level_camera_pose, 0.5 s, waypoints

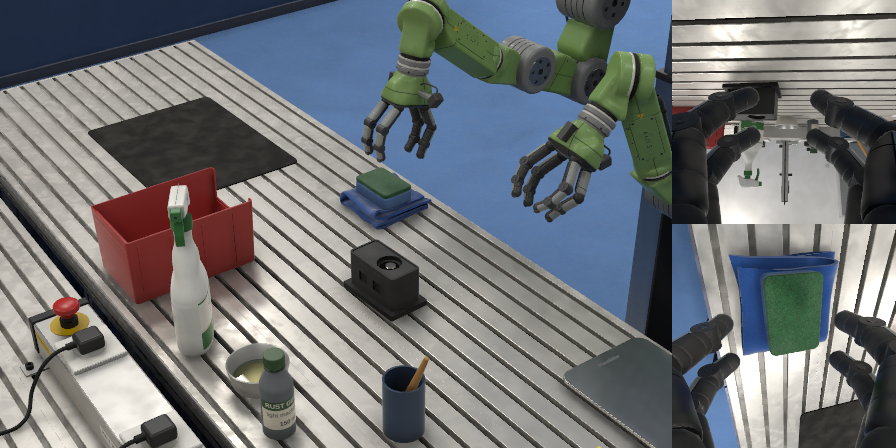R 79 944 1796, -21 97 -16, -79 -26 -55, 78, tips 18 -47 147, 18 47 147, -18 47 147, -18 -47 147. L 297 915 1542, -62 71 -34, 49 0 -87, 39, tips 18 28 147, 18 -28 147, -18 -28 147, -18 28 147. Camera 1055, -2 52 85, 100 3 0
R520736699479597484421474445078t500500500i500500500m500500500r500500500 L574729636438571466549500413039t500500500i500500500m500500500r500500500

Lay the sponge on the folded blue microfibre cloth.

R528728705465590474426456449078m500501500 L574728636438571466549500413039t500501500
